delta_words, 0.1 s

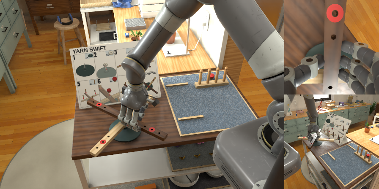R -55 792 784, -5 100 -5, -56 -7 -82, 24, tips 0 -24 175, 30 23 178, 0 23 178, -30 23 177. Base. Camera 885, -2 64 77, 100 4 0

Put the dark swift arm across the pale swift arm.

R down 8 tipaway 0 close 15t500522491i500488496m500487495r500489496 B500500500
